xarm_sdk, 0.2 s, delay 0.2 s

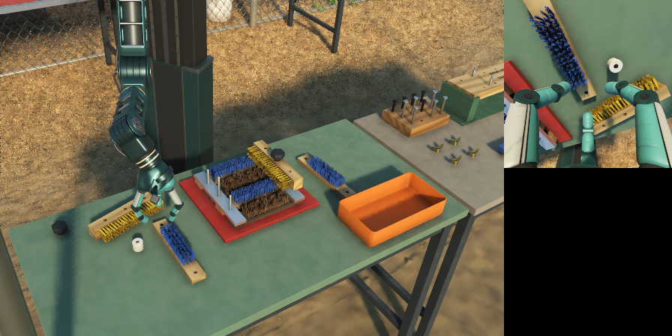R 415 252 91, 1 0 -100, 3 -100 0, 61, tips 0 -39 153, 33 19 152, -34 19 152. Base. Camera 1285 863 1044, -74 -30 -61, -40 92 4
arm.set_servo_cartesian([415.3, 251.7, 90.6, 179.9, -0.4, 1.5])
arm.set_gripper_position(352)
arm.move_thumb(0.0, -39.3, 152.6)
arm.move_index(33.5, 19.3, 152.4)
arm.move_middle(-33.6, 19.4, 152.3)
base.move(0.0, 0.0, 0.0)

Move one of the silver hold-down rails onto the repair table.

arm.set_servo_cartesian([333.8, 290.4, 118.8, 180.3, 0.2, 26.8])
arm.set_gripper_position(365)
arm.move_thumb(0.0, -39.5, 152.4)
arm.move_index(34.4, 19.9, 152.2)
arm.move_middle(-34.5, 20.0, 151.8)
